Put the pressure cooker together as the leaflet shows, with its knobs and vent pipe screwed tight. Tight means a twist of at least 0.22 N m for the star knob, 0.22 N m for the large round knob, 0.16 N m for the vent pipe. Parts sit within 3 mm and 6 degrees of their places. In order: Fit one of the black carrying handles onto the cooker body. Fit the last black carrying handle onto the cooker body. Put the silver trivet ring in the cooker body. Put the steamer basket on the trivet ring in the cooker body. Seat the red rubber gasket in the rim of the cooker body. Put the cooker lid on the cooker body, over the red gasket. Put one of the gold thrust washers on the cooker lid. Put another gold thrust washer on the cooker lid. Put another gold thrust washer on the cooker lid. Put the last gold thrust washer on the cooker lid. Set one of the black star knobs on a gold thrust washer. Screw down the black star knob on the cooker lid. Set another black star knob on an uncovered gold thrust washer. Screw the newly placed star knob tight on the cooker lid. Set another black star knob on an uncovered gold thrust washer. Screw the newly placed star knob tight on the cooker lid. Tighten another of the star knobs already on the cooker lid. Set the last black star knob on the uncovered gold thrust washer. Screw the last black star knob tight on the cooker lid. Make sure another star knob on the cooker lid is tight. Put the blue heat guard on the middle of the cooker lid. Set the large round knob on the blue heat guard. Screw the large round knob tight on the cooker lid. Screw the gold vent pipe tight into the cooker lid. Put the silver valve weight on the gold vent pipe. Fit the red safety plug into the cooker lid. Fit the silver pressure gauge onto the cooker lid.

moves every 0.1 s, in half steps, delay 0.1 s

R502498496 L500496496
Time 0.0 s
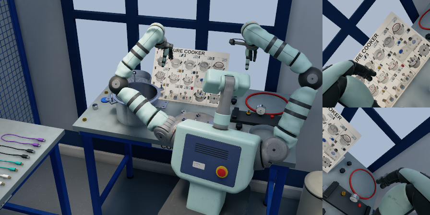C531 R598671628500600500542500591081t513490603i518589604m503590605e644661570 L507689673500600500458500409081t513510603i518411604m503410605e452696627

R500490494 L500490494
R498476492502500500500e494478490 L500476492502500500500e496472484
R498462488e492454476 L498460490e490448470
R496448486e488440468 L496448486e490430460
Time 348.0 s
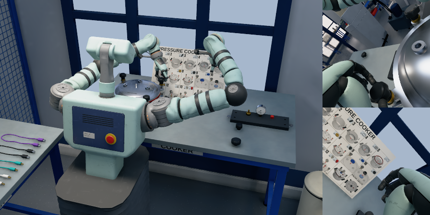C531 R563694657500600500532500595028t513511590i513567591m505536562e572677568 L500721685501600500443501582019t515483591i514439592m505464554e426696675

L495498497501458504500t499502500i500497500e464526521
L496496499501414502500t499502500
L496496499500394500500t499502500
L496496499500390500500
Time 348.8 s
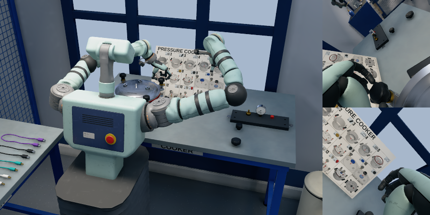C531 R563693657500600500532500595028t513511590i513567591m505536562e572677568 L500721685499600501401499489025t513487590i514436591m505464557e406694682

L496496499500392500500m500500503
L496496499502390499500
L495494497502390499500
L497494497500392500500t500498500i500502500
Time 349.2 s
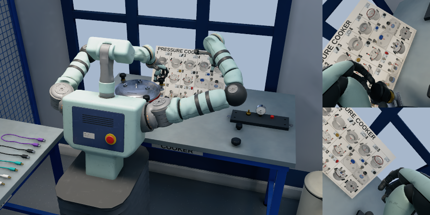C531 R563694657500600500532500595028t513511590i513567591m505536562e572677568 L500721685500600500441500419024t513486590i514435591m505464562e411678677

L497496497501390502500t500496500i500505500
L495496497502398501500
L497494497502438501500t500501500i500505500
L497494497501478502500i500500501
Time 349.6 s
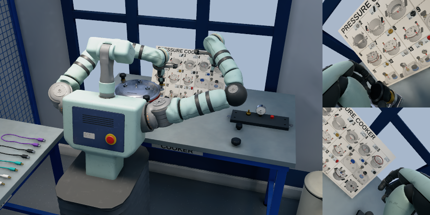C531 R563694657500600500532500595028t513511590i513567591m505536562e572677568 L499721685500600500517500401020t513484591i514439591m505464562e429665663

Lt501498499i500503499
Lt501494499i501506498m500500498
L497496497500508500500t500492498i501507497m500500497
L498498499500546500500
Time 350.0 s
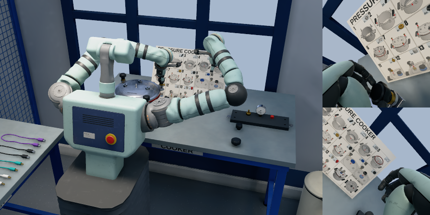C531 R563694658500600500532500595028t513511590i513567591m505536562e572677568 L499721685499600500527500404020t513484590i514440591m505464562e431664660

L498498499500586500500t500492498i501509497m500500497
L498498499498604499500
L499498498498610499500m500500497
L499498498500610500500
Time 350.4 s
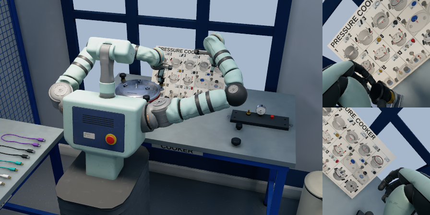C531 R563693657500600500532500595028t513511590i513567591m505536562e572677568 L500721685499600500473500404018t513483590i514440591m505464558e419670672

L499498498500608500500
L499498498499608498500m500500498
L499498498498610499500
L499498496498608499500
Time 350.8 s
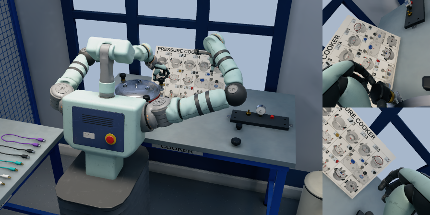C531 R563694657500600500532500595028t513511590i513567591m505536562e572677568 L500721685499600501410499456018t513482590i514440592m505464555e406687681

L501498496499608498500m500499498
L501498496499610498500
L498498494498610501500t500495499i501507498
L498498494498608501500t500498499i500502499m500501501
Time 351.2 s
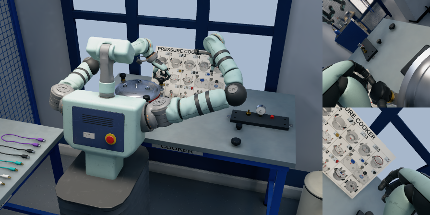C531 R563694658500600500532500595028t513511590i513567591m505536562e572677568 L500721685500600501407500536018t514482590i514440592m505463553e412699681

L498498494500602500500t500501500i500499500
L498498494502564499500i500499500
L498498494502514499500t499502500i500498500
L495498497501458502500t499503500
